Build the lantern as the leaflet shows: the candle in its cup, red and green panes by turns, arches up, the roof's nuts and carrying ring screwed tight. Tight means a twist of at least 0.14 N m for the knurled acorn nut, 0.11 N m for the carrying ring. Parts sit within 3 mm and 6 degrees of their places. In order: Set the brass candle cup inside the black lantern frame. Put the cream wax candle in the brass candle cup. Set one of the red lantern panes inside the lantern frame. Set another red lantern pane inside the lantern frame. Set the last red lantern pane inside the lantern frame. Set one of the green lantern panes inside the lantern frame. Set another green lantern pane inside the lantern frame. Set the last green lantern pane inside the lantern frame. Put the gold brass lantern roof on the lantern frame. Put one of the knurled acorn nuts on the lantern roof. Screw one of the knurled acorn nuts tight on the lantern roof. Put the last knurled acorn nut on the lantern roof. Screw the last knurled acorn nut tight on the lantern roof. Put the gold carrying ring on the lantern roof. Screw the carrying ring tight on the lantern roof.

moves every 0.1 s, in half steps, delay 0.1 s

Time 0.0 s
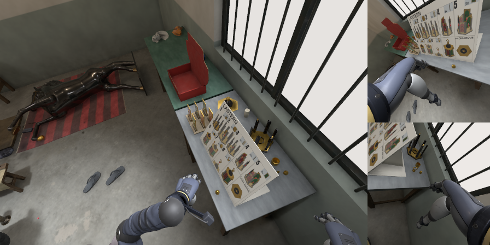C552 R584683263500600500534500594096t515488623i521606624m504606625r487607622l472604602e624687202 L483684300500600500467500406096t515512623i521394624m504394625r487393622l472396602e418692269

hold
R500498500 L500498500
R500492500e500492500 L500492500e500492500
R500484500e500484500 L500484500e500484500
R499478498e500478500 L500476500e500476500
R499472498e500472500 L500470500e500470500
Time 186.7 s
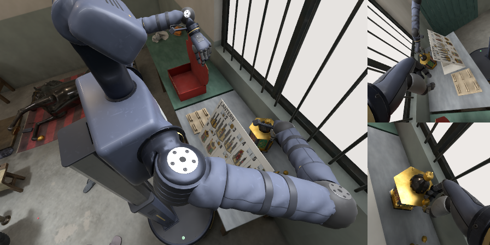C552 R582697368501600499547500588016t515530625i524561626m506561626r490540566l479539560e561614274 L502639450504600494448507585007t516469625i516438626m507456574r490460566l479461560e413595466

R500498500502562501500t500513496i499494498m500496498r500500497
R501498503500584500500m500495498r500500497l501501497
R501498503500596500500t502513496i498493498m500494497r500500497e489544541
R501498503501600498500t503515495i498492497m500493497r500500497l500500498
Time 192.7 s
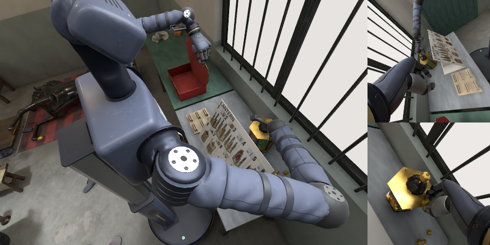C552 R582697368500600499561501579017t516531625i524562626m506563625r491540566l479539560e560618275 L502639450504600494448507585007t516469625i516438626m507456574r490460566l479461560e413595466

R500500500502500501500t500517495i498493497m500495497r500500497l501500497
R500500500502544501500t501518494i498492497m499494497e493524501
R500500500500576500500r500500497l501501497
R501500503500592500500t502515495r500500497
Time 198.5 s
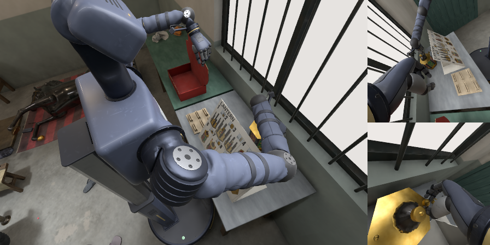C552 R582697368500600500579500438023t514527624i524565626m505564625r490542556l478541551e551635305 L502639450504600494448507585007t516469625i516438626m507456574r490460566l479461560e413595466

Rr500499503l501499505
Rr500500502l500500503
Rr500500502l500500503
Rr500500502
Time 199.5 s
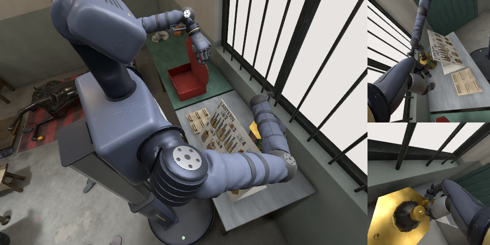C552 R581697368500600499582500443026t515526624i524567626m506567625r490541565l478539559e551635304 L502639451504600494448507585007t516469625i516438626m507456574r490460566l479461559e413595466

R499500497500406500500
R499498497500404500500e520468419
R501498498502404501500t500501500i500498500
R500500500502404501500t500505500i500494500m500496500e514460427
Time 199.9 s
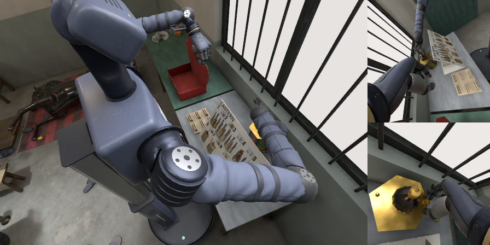C552 R582697368500600499600500506026t515526624i524567626m506567625r490540566l478539559e556629288 L502639450504600494448507585007t516469625i516438626m507456574r490460566l479461560e413595466

R498500499502404501500
R500500500502406501500t500505500i500494500m500496500
R500500500502408501500t500504500i500498499m500496500e516448476
R500498500502428501500t501500500i499497499m500501500
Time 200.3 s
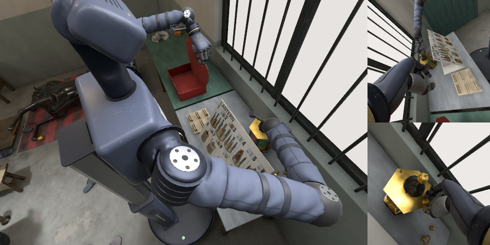C552 R581697368500600499572501569017t515531624i524562626m506563625r490540566l478539559e559621275 L502639450504600494448507585007t516469625i516438626m507456574r490460566l479461560e413595466

R502498501502464501500t501506498i499495498m500497499r500500499
R500500500500506500500t501512496i498491498m500495498r500500497l501500497
R498498499500548500500t500515495m500494497
R500498500500576500500t500512496i499493498m499496498r500500497
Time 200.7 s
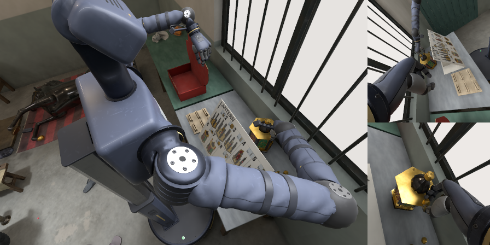C552 R582697368500600499550501587015t516532624i524561625m507562625r490540565l478539559e561615274 L502639451504600494448507585007t516469625i516438626m507456574r490460566l479461559e413595466

R500498500501590498500t502512496i499492497m499494497r500500497l501501498e487546532
R502498501501596498500t503514496i499491497m499493498l501501498
R502498501501598498500t503515496m500493498r500500497l500501498
R502496501500596500500t503515495i498491497m500494498r500500497l500500498e487534574
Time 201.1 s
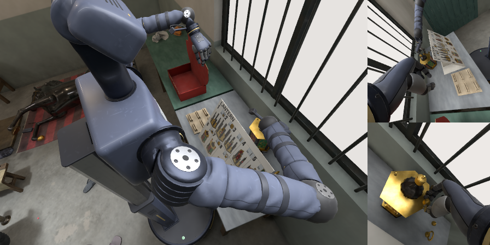C552 R581698368500600500591500542013t514533624i525560625m506562624r490540561l479540555e558625280 L502639450504600494448507585007t516469625i516438626m507456574r490460566l479461559e413595466

R500496500498596499500l500500498
R500496500498596499500r500501498l500501498
R500498500498596499500e475524586
R500498500498584499500
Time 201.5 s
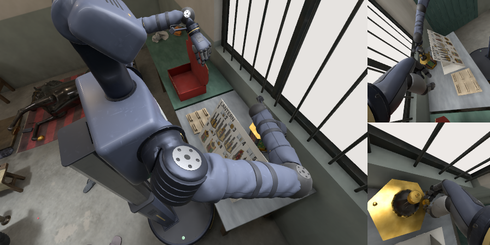C552 R581697368500600500596500473013t514533624i525560625m506561625r490540558l479541553e554633295 L502639451504600494448507585007t516469625i516438626m507456574r490460566l479461560e413595466

R498496499500548500500t504516495r499501499l500501499
R499496497500516500500
hold
Rt505515495r500501499
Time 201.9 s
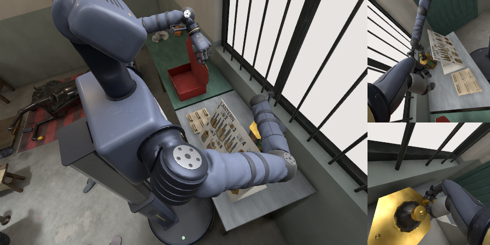C552 R581697368500600500578500438013t513533624i525560625m506561625r490541557l478542551e551635305 L502639451504600494449507585007t516469625i516438626m507456574r490460566l479461559e413595466

hold
hold
Rt503510497i498494498m500496498
Rt501502500i500499500m500499500
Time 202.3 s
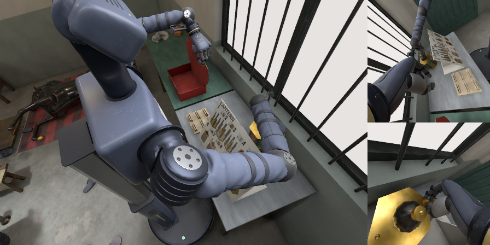C552 R581697368500600500578500438013t514533624i525560625m506561625r490542556l478542551e551635305 L502639451504600494448507585007t516469625i516438626m507456574r490460566l479461559e413595466

Rt500499500i500501500m500501500
Rt500498500i500502500m500503500
Rt500497500i500504500m500504500
Rt500497500i500504500m500504500
Rm500502500
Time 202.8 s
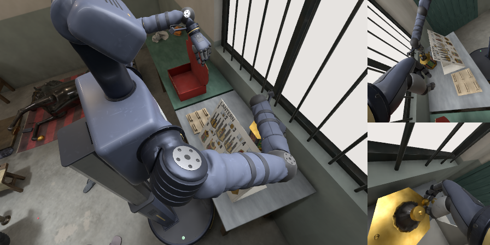C552 R581697368500600500578500438019t514529624i525563626m506564625r490542556l478542551e551635305 L502639450504600494448507585007t516469625i516438626m507456574r490460566l479461559e413595466

Rt501498500i499503500m500501500r500499504l501498503
Rl500499503
Rr500499507l500498505
Rm500501500r500499505l500499503
